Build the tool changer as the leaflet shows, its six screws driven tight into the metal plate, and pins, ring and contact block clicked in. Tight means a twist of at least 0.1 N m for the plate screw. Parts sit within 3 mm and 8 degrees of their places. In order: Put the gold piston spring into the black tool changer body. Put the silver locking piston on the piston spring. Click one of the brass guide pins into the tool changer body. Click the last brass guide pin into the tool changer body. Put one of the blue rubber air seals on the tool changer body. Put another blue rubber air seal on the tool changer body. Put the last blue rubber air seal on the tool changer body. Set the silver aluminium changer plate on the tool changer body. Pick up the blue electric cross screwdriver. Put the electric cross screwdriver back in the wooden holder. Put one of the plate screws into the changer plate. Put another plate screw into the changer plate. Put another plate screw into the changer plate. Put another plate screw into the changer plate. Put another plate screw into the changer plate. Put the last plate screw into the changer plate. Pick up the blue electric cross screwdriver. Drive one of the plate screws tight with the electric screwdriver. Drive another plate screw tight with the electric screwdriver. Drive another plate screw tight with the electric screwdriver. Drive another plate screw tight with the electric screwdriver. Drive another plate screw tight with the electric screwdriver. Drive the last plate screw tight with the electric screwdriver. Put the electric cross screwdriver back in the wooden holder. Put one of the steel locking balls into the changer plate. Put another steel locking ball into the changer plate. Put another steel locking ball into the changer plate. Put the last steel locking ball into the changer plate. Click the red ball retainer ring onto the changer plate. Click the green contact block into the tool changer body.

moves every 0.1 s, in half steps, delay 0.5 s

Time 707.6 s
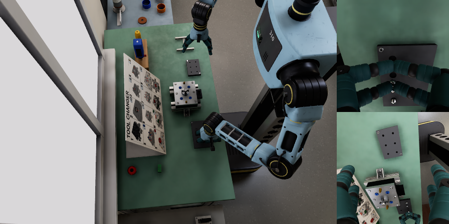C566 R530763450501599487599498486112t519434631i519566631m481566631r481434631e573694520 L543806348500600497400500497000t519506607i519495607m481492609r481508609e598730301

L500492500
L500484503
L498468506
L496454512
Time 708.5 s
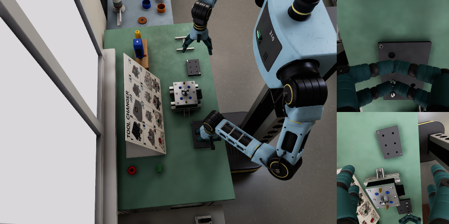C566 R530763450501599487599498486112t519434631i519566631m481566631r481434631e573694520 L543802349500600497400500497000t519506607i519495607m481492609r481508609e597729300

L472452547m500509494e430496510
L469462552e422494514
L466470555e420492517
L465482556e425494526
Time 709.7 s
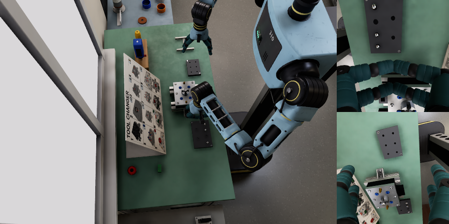C566 R530763450501599487599498486112t519434631i519566631m481566631r481434631e573694520 L529781372501600496400501496000t519506607i519495607m481495607r481506607e569728311

L476510555
L482510547
L487508538
L491506526
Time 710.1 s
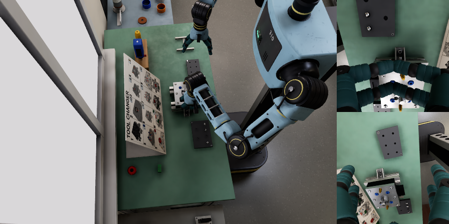C566 R530763450501599487599498486112t519434631i519566631m481566631r481434631e573694520 L524782384501600496400501495000t519506607i519495607m481495607r481506607e561728321

L495504516
hold
hold
hold
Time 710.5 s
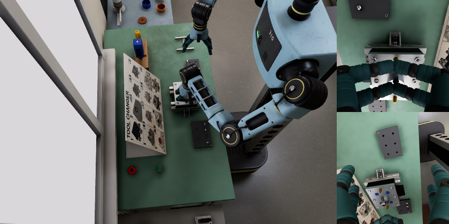C566 R530763450501599487599498486112t519434631i519566631m481566631r481434631e573694520 L519784393501600496400501495000t519506607i519495607m481495607r481506607e558727330

hold
hold
L502498497
hold
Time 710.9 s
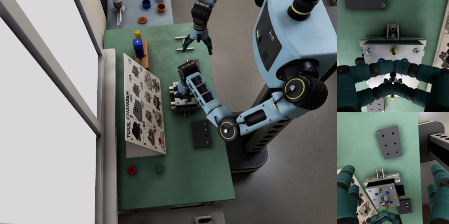C566 R530763450501599487599498486112t519434631i519566631m481566631r481434631e573694520 L518784396501600496400501495000t519506607i519495607m481495607r481506607e557727332

hold
L502500497
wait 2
L504498495t500495496i500507494m500507494r500493494
L504496491t500501499i500500498m500500498r500499498
L508496486t500508501i500492501m500492501r500508501
L510496480t500510502i500489502m500489502r500510502
L512496471500508500500m500491502
L514494465500518500500
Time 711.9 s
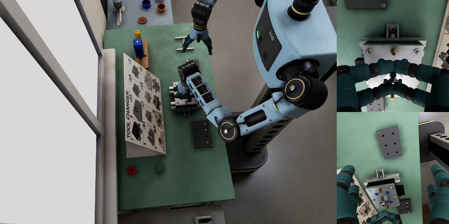C566 R530763450501599487599498486112t519434631i519566631m481566631r481434631e573694520 L518785396501600496400501495000t519506607i519495607m481495607r481506607e557727332

L514492458500528500500
L515490454500534500500
L514490451498538499500
L516490452498540499500
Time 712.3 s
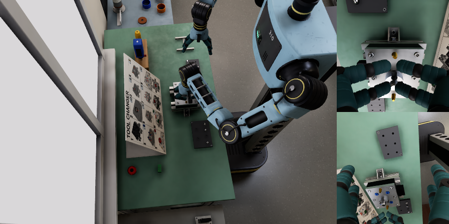C566 R530763450501599487599498486112t519434631i519566631m481566631r481434631e573694520 L519784393501600496400500496012t519515609i519486608m481486609r481514609e558728328

L516492452498540499500
L515494454500540500500
L512496457504540501500
L513496460508540503500
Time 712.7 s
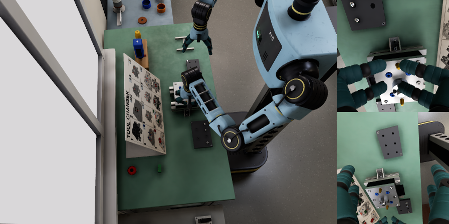C566 R530763450501599487599498486112t519434631i519566631m481566631r481434631e573694520 L521782385500600496401500515016t519516609i519484609m481484609r481516609e559726320

L512496461511540508500
L512498461514540511500
L513500462515540514500
L514502465515540514500
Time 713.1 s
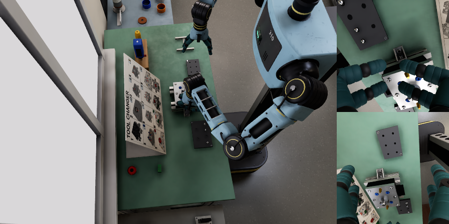C566 R530763450501599487599498486112t519434631i519566631m481566631r481434631e573694520 L523781377498600496408500538016t519516609i519484609m481484609r481516609e560723312

L514502465514540515500
L514504468515540516500
L514504471514540518500
L514504471514540518500
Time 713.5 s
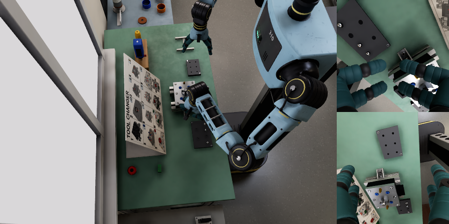C566 R530763450501599487599498486112t519434631i519566631m481566631r481434631e573694520 L525781370493600505420491559016t519516609i519484609m481484609r481516609e565720301

L513502472513538520500
L513502472512538521500
L514502475510538523500
L515504476510538523500
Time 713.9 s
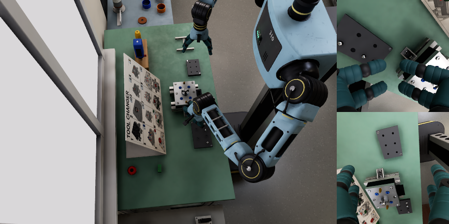C566 R530763450501599487599498486112t519434631i519566631m481566631r481434631e573694520 L526782364486598516438478575016t519516609i519484609m481484609r481516609e571715292

L517506478510538523500
L515506476509536524500
L516506479508536526500
L514508481510534527500
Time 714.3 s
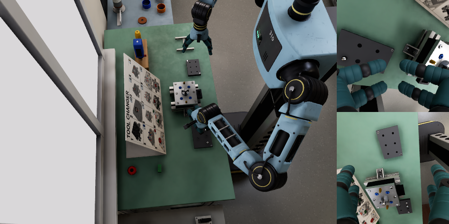C566 R530763450501599487599498486112t519434631i519566631m481566631r481434631e573694520 L527783360479594527461466586016t519516609i519484609m481484609r481516609e577709285

L515508484508534529500
L515508484507534530500
L515510484506534529500
L513510482504534531500
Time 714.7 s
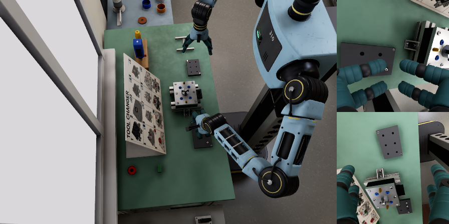C566 R530763450501599487599498486112t519434631i519566631m481566631r481434631e573694520 L529784356473589538486458590016t519516609i519484609m481484609r481516609e582704280

L513512482504532531500
L515512484506532532500
L514514485505530534500
L514514488505530534500
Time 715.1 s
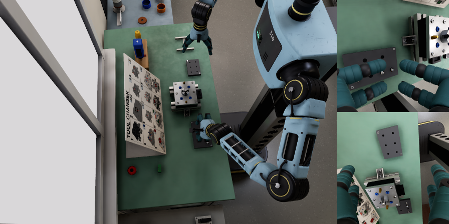C566 R530763450501599487599498486112t519434631i519566631m481566631r481434631e573694520 L531785354467581548513454588016t519516609i519484609m481484609r481516609e586700277

L516516489504528535500
L511514488502528537500
L513516492502526537500
L515518494502526537500
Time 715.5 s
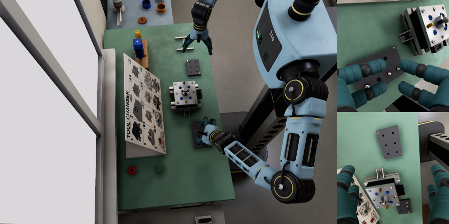C566 R530763450501599487599498486112t519434631i519566631m481566631r481434631e573694520 L532787351462573557538456581016t519516609i519484609m481484609r481516609e588698276

L516522495502524537500
L515522494501524538500
L515524494500524540500
L515524496498522539500
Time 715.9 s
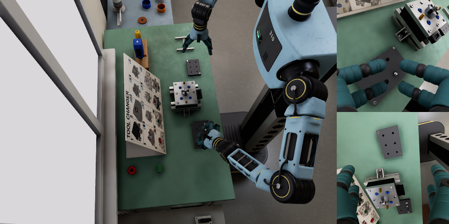C566 R530763450501599487599498486112t519434631i519566631m481566631r481434631e573694520 L534790349458563565560466572016t519516609i519484609m481484609r481516609e586697276

L514526498500520537500
L510526500500518537500
L508526499502514531500
L507522498502508524500
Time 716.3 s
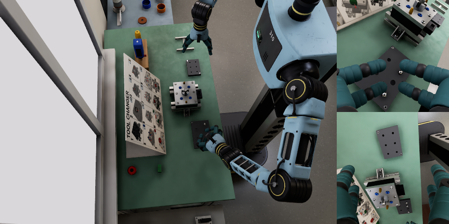C566 R530763450501599487599498486112t519434631i519566631m481566631r481434631e573694520 L536793349455552573577481561016t519516609i519484609m481484609r481516609e586700277

L506520499505504516500
L504516501507502510500
L503514500507500508500
L503510500505500504500
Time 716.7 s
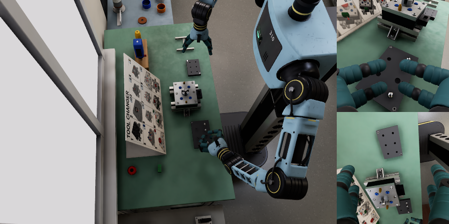C566 R530763450501599487599498486112t519434631i519566631m481566631r481434631e573694520 L538798348453542578585499552016t519516609i519484609m481484609r481516609e586706280

L503506500503500502500
L503504500
hold
hold
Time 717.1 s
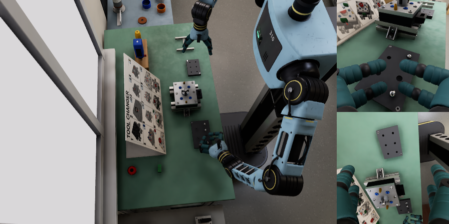C566 R530763450501599487599498486112t519434631i519566631m481566631r481434631e573694520 L538801348452535580586504550016t519516609i519484609m481484609r481516609e585711283

hold
hold
hold
hold
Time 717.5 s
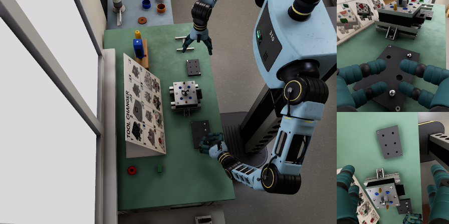C566 R530763450501599487599498486112t519434631i519566631m481566631r481434631e573694520 L538802348451533581586504550016t519516609i519484609m481484609r481516609e585712284

L500498503
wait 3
L503502500m500501500r500499500
L502506497t500498498i500503498m500503498r500497498
L502512497t500499500i500501500m500501500r500499500
L502514497t500498499i500503499m500502499r500498499
L503514500t500500501i500500501m500500501r500501501
L503514500
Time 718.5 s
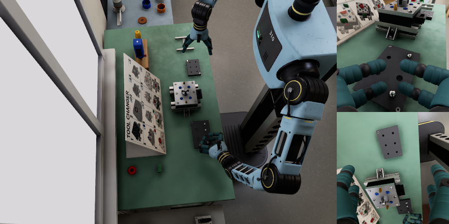C566 R530763450501599487599498486112t519434631i519566631m481566631r481434631e573694520 L538801348451533581586504550016t519516609i519484609m481484609r481516609e585712284

L501510498
L501508498
hold
hold
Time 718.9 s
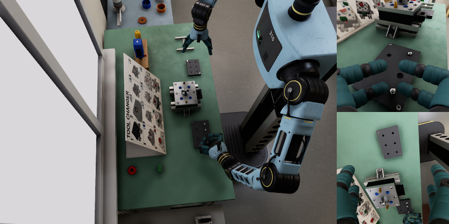C566 R530763450501599487599498486112t519434631i519566631m481566631r481434631e573694520 L538803348451533581586504550012t519514608i519486608m481486608r481514608e584714286

hold
L500498503
hold
L500500503
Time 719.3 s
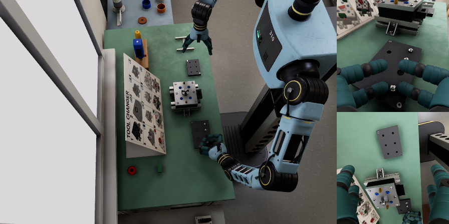C566 R530763450501599487599498486112t519434631i519566631m481566631r481434631e573694520 L538805348451533581586504550013t519515609i519486609m481486609r481515609e584715287

L500502503
L502504501
L502504501
L503506500
hold
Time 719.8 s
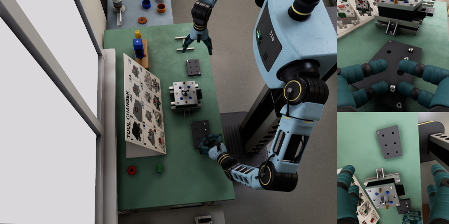C566 R530763450501599487599498486112t519434631i519566631m481566631r481434631e573694520 L538805348451533581586504550013t519515609i519486609m481486609r481515609e584715287

L503508500
hold
Lr500500501
Lm500499501
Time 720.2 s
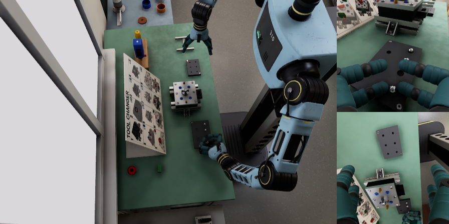C566 R530763450501599487599498486112t519434631i519566631m481566631r481434631e573694520 L538806348451533581586504550013t519515609i519486609m481486609r481515609e584715287

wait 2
L503506500t500495500i500505500m500504501r500496501
L501504498
Lt500495500i500505500m500505500r500496500
Lt500495500i500505500m500505500r500495500
Lt500495500i500505500m500505500r500499500
Lt500495500i500505500m500500499
Lt500500499i500501499m500502499r500498499
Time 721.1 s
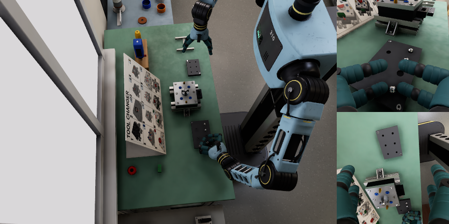C566 R530763450501599487599498486112t519434631i519566631m481566631r481434631e573694520 L538806348451533581586504550009t519513609i519487609m481486609r481513609e584715287

Lt500500498i500502497m500504497r500496497
hold
Lt500497498i500504497m500506497r500494497
hold
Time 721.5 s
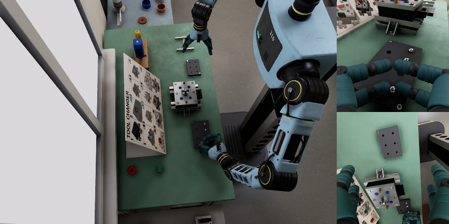C566 R530763450501599487599498486112t519434631i519566631m481566631r481434631e573694520 L538806348451533581586504550000t519507609i519493609m481489610r481511609e584715287

Lr500495498
Lt500498499m500505498
hold
hold
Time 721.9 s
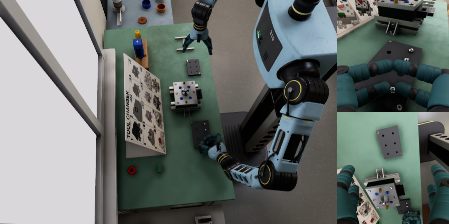C566 R530763450501599487599498486112t519434631i519566631m481566631r481434631e573694520 L538806348451533581586504550000t519507608i519494608m481489609r481511608e584715287

L504502498t500499499i500502499m500504498r500496498
L504500498t500503500i500498500m500501499r500499499
L503498500t500507501i500494501m500498500r500502500
Lt500507501i500493501m500497500r500504500
L504498498i500494501m500497500
L506498495m500497500r500503500
L509498492m500499500r500501500
L509500492
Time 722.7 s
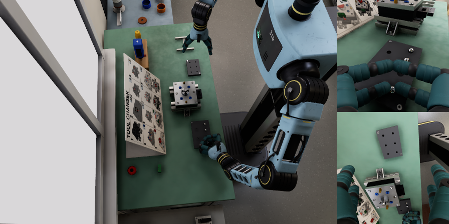C566 R530763450501599487599498486112t519434631i519566631m481566631r481434631e573694520 L538806348451533581586504550000t519508608i519493608m481489609r481511609e584715287

L508500493
hold
hold
hold
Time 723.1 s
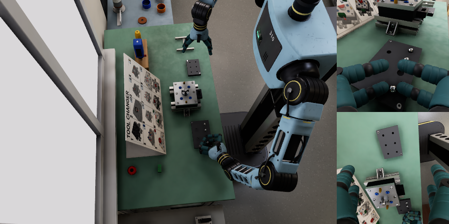C566 R530763450501599487599498486112t519434631i519566631m481566631r481434631e573694520 L539805348451533581586504550011t519514609i519487609m481486609r481514609e584715286

L501502498t500495500i500505500m500505500r500495500
L500502497
Lt500495500i500505500m500505500
Lt500495500i500505500m500505500r500495500
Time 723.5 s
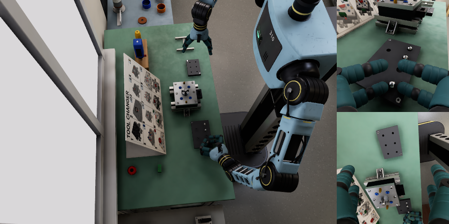C566 R530763450501599487599498486112t519434631i519566631m481566631r481434631e573694520 L539805347451533581586504550011t519514609i519486609m481486609r481514609e585715286

Lt500495500i500505500m500505500r500495500
Lm500505500r500495500
Lt500499499i500501499m500501499r500499499
Lt500499498i500503497m500503497r500497497
hold
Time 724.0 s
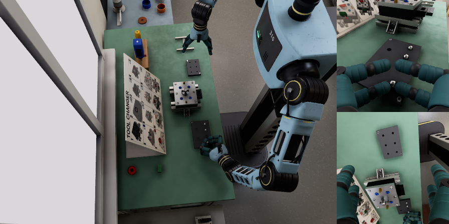C566 R530763450501599487599498486112t519434631i519566631m481566631r481434631e573694520 L539806346451533581586504550002t519509609i519491609m481490609r481510609e584715286

hold
hold
Lm500503498
hold
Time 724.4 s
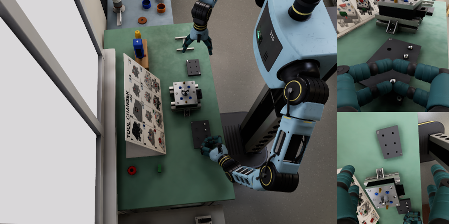C566 R530763450501599487599498486112t519434631i519566631m481566631r481434631e573694520 L539806346451533581586504550000t519506610i519493610m481492610r481509610e584715286

hold
Lt500498499i500503498
Lm500502499
Lt500499499
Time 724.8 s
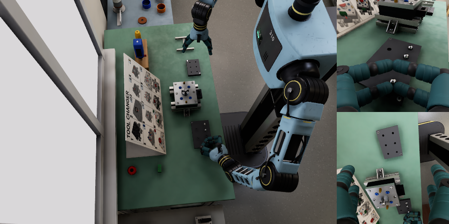C566 R530763450501599487599498486112t519434631i519566631m481566631r481434631e573694520 L539806346451533581586504550000t519506609i519493609m481493608r481508608e584715286

L500498503t500502499i500499499m500498500r500501500
L500496503498500499500t500506500i500494500m500494501r500505501
L500494503497500498500t500508500i500492500m500492501r500507501
L502492501494498495500r500507502
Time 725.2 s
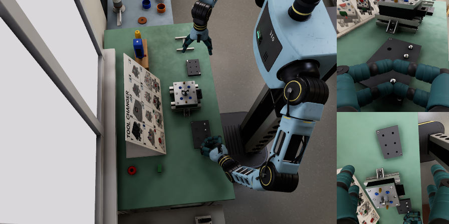C566 R530763450501599487599498486112t519434631i519566631m481566631r481434631e573694520 L539806346451533581586504550000t519506609i519493609m481493608r481507608e584715286

L502490501493498492500r500504501
L500488500495494484500
L498488499498490473500
L497488498501484466500
L494488498503482460500
